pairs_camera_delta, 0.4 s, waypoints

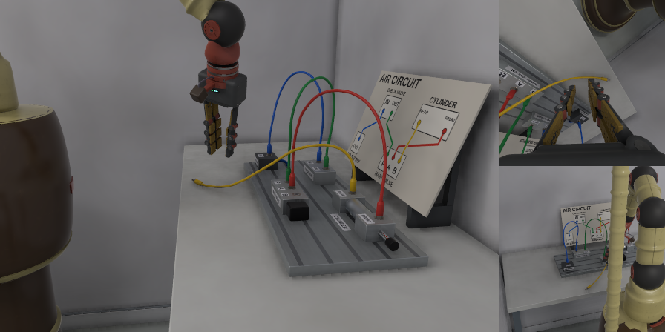R -63 -47 915, -5 79 61, -87 -34 36, 28. Camera 1138, 0 -96 -29

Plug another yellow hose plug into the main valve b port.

position x=-26 y=-8 z=+48 rotation rx=-5.9 ry=-36.1 rz=-20.4
